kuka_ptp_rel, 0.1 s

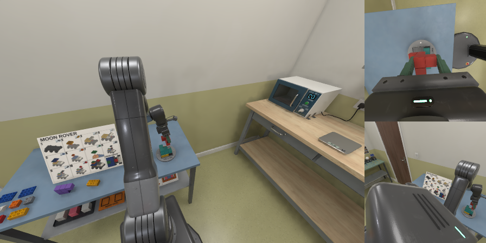R joints 16 37 96 -16 46 -87, 481 -232 183, -3 -20 -98, -99 14 0, 55. Torso joints 541. Base. Camera -91 -42 777, 71 -37 -60, -47 -89 0

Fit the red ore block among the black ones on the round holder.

PTP_REL {A1 0.10, A2 1.20, A3 0.01, A4 -0.41, A5 -1.32, A6 0.47}
GRIP(44.7)
